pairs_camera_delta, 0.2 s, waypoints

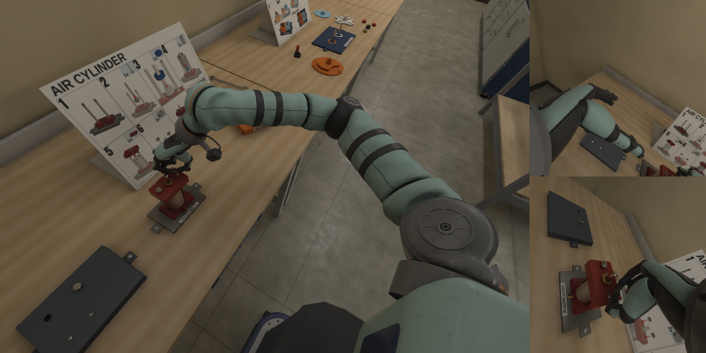R -212 -10 566, -10 59 80, -98 9 -18, 3, tips 15 27 90, 15 49 91, 5 38 53. L -286 126 176, -11 -49 87, 96 -27 -3, 81, tips 13 10 103, 18 -89 104, 3 -89 105. Base. Camera 596, 10 -58 -81

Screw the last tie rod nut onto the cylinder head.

R: position x=-1 y=+4 z=+4 grip=-3 thumb thumb_x=+1 thumb_y=+7 thumb_z=-3 index index_x=+1 index_y=-6 index_z=-3 middle middle_x=+0 middle_y=+0 middle_z=+0 | L: position x=+0 y=+0 z=+0 | base forward=+0 left=+0 turn_left=+0.0
